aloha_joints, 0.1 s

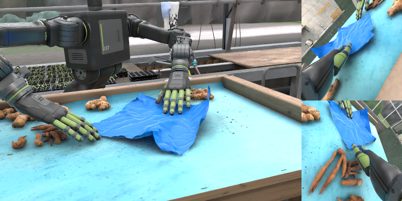R joints 73 103 -88 86 128 -54 -62, 339 -577 888, 1 0 -100, 87 50 1, 29, tips 55 104 74, 27 143 97, 4 153 103, -17 144 98, -40 123 85. L joints 77 -4 -88 65 80 -41 -5, 496 -225 870, 6 -16 -99, -29 94 -17, 30, tips 55 -104 74, 26 -142 99, 5 -155 100, -17 -144 99, -39 -123 85. Torso joints 376. Camera 843 -971 1181, -48 82 -31, 87 49 -5
[1.344, -0.068, -1.534, 1.142, 1.403, -0.708, -0.090, 0.31, 0.055, -0.104, 0.074, 0.026, -0.142, 0.099, 0.005, -0.155, 0.100, -0.017, -0.144, 0.099, -0.039, -0.123, 0.085, 1.282, 1.805, -1.527, 1.504, 2.232, -0.942, -1.082, 0.30, 0.055, 0.104, 0.074, 0.027, 0.143, 0.097, 0.004, 0.153, 0.103, -0.017, 0.144, 0.098, -0.040, 0.123, 0.085, 0.376]

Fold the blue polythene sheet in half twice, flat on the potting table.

[1.345, -0.076, -1.542, 1.125, 1.409, -0.729, -0.099, 0.16, 0.055, -0.103, 0.075, 0.026, -0.134, 0.107, 0.004, -0.154, 0.102, -0.018, -0.143, 0.099, -0.039, -0.122, 0.086, 1.279, 1.802, -1.508, 1.504, 2.212, -0.960, -1.058, 0.28, 0.056, 0.104, 0.074, 0.027, 0.143, 0.097, 0.004, 0.149, 0.107, -0.017, 0.144, 0.098, -0.040, 0.123, 0.085, 0.376]
